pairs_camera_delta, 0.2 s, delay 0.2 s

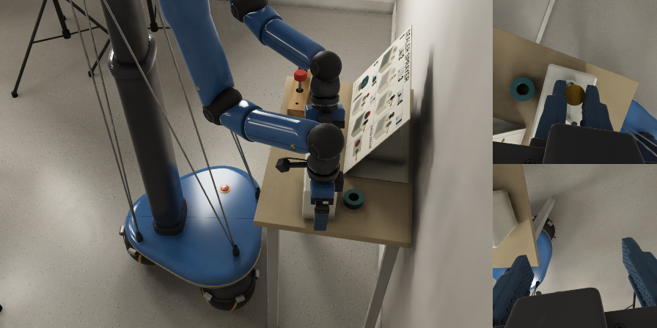R 170 101 1316, 4 66 75, -5 75 -65, 94. L 196 -29 1444, 3 92 40, -100 1 4, 19. Base. Camera 1326, -4 -65 -76

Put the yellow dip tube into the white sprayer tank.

R: position x=+0 y=+1 z=+0 | L: position x=+2 y=+43 z=+49 rotation rx=-0.1 ry=+0.0 rz=-0.2 grip=-19 | base forward=+0 left=+0 turn_left=+0.0
